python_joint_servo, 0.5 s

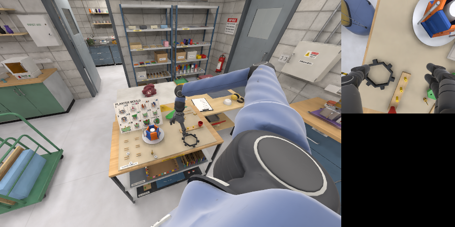R joints 95 76 -117 113 -68 -8 133, 573 -550 1006, 1 0 -100, 99 -13 1, 144, tips 0 -84 177, 15 83 178, -15 82 178. Torso joints 920. Base. Camera 119 -67 1744, 57 -50 -65, -66 -75 0
arm.servo_j([1.662, 1.327, -2.045, 1.979, -1.194, -0.144, 2.325])
arm.gripper.move(0.144)
arm.move_thumb(0.000, -0.084, 0.177)
arm.move_index(0.015, 0.083, 0.178)
arm.move_middle(-0.015, 0.082, 0.178)
torso.move(0.920)
base.move(0.000, 0.000, 0.000)

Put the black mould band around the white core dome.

arm.servo_j([1.583, 1.494, -2.058, 2.018, -1.135, -0.207, 2.077])
arm.gripper.move(0.143)
base.move(0.000, 0.000, 0.001)
